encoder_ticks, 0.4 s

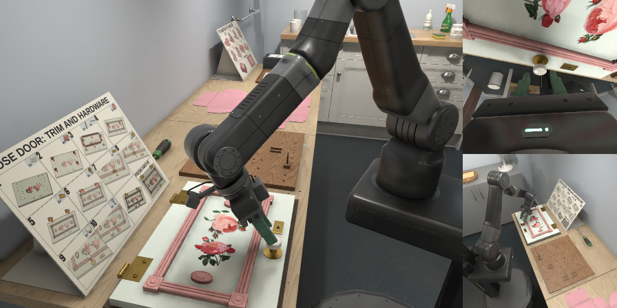R joints -66 50 78 15 80 17, 246 402 66, -42 -30 -86, 66 -75 -6, 41. Torso joints 501. Base. Camera -24 922 545, 51 -73 -46, -82 -57 0
1299,2617,2932,2221,2960,2242,41,501,0,0,2048

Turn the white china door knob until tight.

1249,2521,3074,2155,2738,2235,41,501,0,0,2048
